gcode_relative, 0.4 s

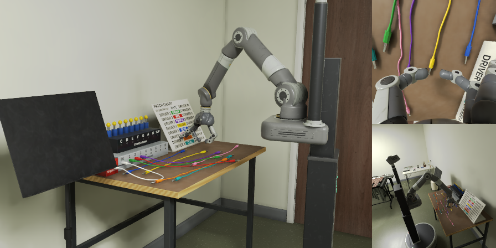R 568 -247 65, 7 -1 -100, 99 -13 7, 24, tips 0 -24 158, 30 125 157, 0 22 160, -30 124 157. Base. Camera -202 1986 545, 36 -92 -16, -93 -37 1

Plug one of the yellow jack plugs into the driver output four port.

G91 G1 X-0.4 Y0.0 Z-3.3 A0.2 B0.0 C-1.8 S23.7
